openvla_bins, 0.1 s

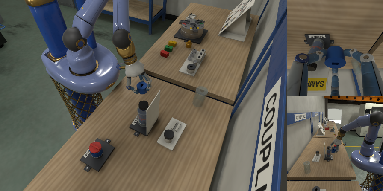R -5 -37 871, 32 74 60, 83 -52 20, 46, tips 0 -33 146, 29 17 146, -24 14 146. Base. Camera 783, -1 -66 -75

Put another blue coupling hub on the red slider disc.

116 130 115 129 142 144 57 128 128 128 128 128 128 128 128 128 128 128 128
